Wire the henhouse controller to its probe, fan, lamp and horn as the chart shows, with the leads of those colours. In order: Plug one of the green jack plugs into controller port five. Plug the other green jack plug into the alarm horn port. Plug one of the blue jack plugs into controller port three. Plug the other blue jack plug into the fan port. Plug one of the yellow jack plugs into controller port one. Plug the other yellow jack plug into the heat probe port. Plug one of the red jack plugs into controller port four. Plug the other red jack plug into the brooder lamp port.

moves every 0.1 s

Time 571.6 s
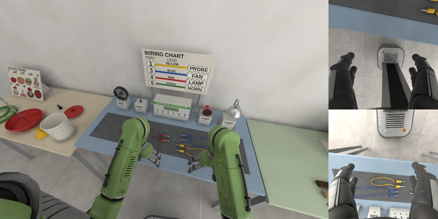C545 R545651307500600500401500511126t518426647i518574647m482574647r482426647e547616235 L472652317500600500599500490126t518574647i518426647m482426647r482574647e449616249 E506545

R500500499 L500500499
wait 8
L499499500
Rt500506500i500494500m500494500r500506500 L496497506501497498500
Rt500512500i500489500m500489500r500511500 L492495513503494497500
Rt500511500i500489500m500489500r500511500 L489494518504491496500
Rt500509499i500489499m500489499r500511499 L487493520504490495500
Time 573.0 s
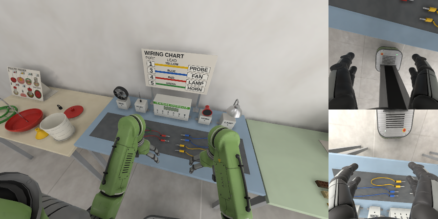C545 R544651307500600500401500511111t518437647i518564647m482564647r482436647e547616235 L469650322503600503600497497126t518574647i518426647m482426647r482574647e450617251 E506545

Rt500506500i500489500m500489500r500511500 L484492521504489494500
Rt500505500i500489500m500489500r500511500 L481491521505488494500
Rt500506500i500488500m500488500r500512500 L479489521505487493500
Rt500507500i500489500m500489500r500511500 L477488521505487493500
Rt500508500i500489500m500489500r500511500 L474488520506486493500e496503511
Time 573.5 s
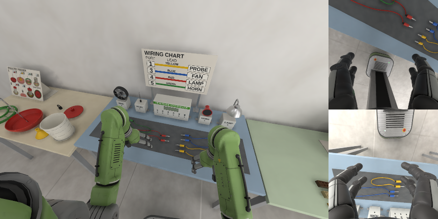C545 R544651307500600500401500511085t518446647i518547647m482547647r482453647e547616235 L459645334514598513597484518126t518574647i518426647m482426647r482574647e449620258 E506545

Rt500508500i500488500m500488500r500512500 L472487519506486493500
R500499499t500508500i500488500m500488500r500512500 L470486517506485492500e493501509
Rt500509500i500488500m500488500r500512500 L467484516506484492500
Rt500509500i500488500m500488500r500512500 L465483513507484492500e491499507
Rt500511500i500488500m500488500r500512500 L464481510507484492500
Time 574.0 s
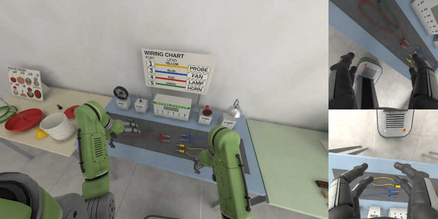C545 R545651307500600500401500511055t518459647i518531647m482531647r482469647e547616235 L444638343522593528585468541126t518574647i518426647m482426647r482574647e445620262 E506545

Rt500512500i500494500m500494500r500506500 L463480506506484492500
Rt500512500i500495500m500495500r500505500 L462481502506484492500
Rt500512500 L463481499506484492500
Rt500506499i500488497m500488497r500512497 L465481496506484493500
Rt500502500i500499500m500499500r500501500 L467481494506485493500
